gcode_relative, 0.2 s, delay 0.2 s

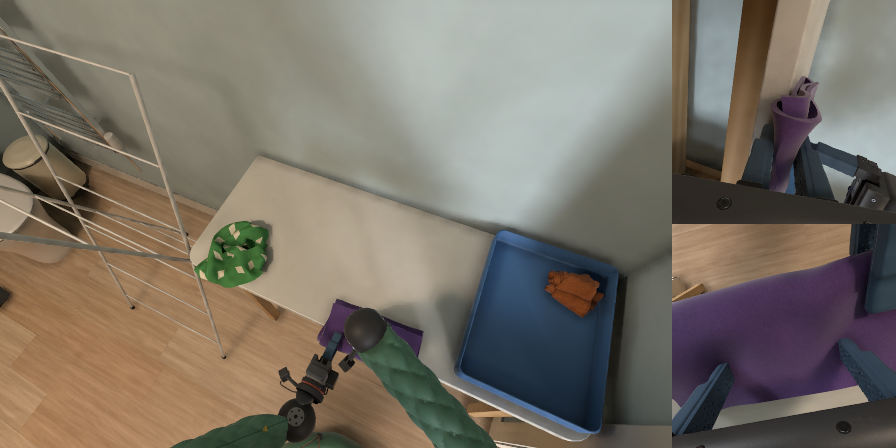R 547 22 24, 18 0 -98, 0 100 0, 100. L 499 103 7, 98 -1 -20, 20 0 98, 18. Base. Camera 368 -44 953, 41 27 -87, 43 -90 -8

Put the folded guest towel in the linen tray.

T2 G91 G1 X-0.2 Y0.0 Z0.9 A0.0 B0.0 C0.0 S14.4
